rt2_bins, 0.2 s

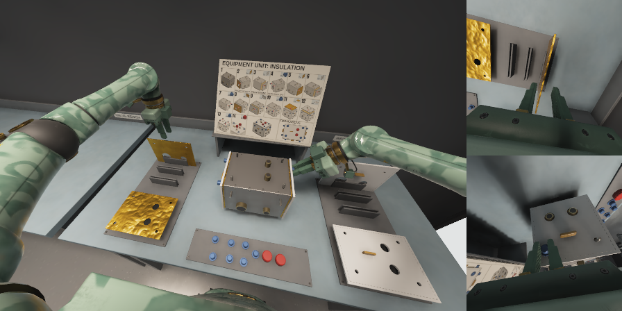R 510 -139 147, 1 69 -72, -100 0 -1, 15. L 581 374 189, 1 0 -100, 100 0 1, 30. Base. Camera 128 14 575, 69 12 -71, 18 -98 0

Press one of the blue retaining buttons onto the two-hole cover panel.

0 128 128 128 128 128 128 255 128 128 128 128 128 128 186 128 128 128
